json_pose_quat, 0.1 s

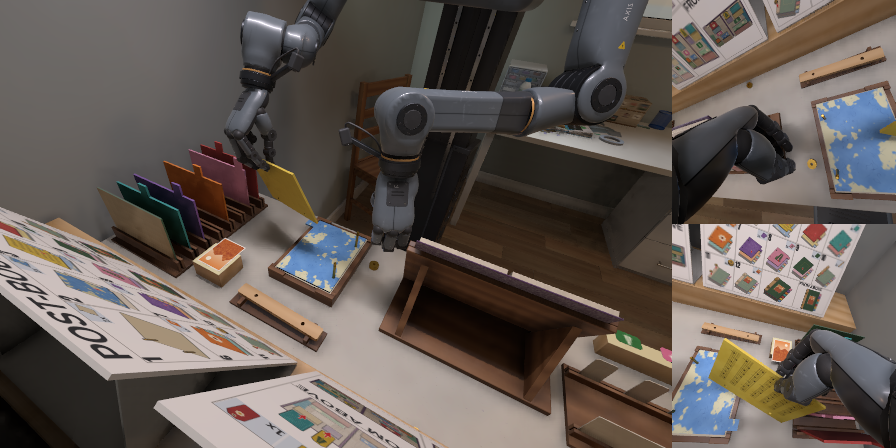R 501 -158 211, -21 27 -94, 96 -15 -25, 0, tips 17 39 123, 24 53 125, 6 53 124, -14 43 57. L 447 96 141, -39 -20 -90, -71 -55 43, 10, tips 17 -33 124, 25 -60 124, 6 -61 125, -14 -61 121. Base. Camera 861 274 513, -64 -43 -64, -61 79 8
{"right": {"position": [0.501, -0.158, 0.211], "rotation": [0.175, -0.757, -0.629, -0.008], "gripper": 0.000, "thumb": [0.017, 0.039, 0.123], "index": [0.024, 0.053, 0.125], "middle": [0.006, 0.053, 0.124], "ring": [-0.014, 0.043, 0.057]}, "left": {"position": [0.447, 0.096, 0.141], "rotation": [0.182, 0.870, -0.438, -0.135], "gripper": 0.010, "thumb": [0.017, -0.033, 0.124], "index": [0.025, -0.060, 0.124], "middle": [0.006, -0.061, 0.125], "ring": [-0.014, -0.061, 0.121]}, "base": [0.000, 0.000, 0.000]}

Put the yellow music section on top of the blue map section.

{"right": {"position": [0.501, -0.152, 0.202], "rotation": [0.244, -0.787, -0.567, 0.000], "thumb": [0.023, 0.073, 0.105], "index": [0.022, 0.032, 0.115], "middle": [0.006, 0.037, 0.115]}, "left": {"gripper": 0.011, "thumb": [0.016, -0.033, 0.124], "index": [0.024, -0.060, 0.124], "middle": [0.006, -0.060, 0.124], "ring": [-0.013, -0.061, 0.121]}}
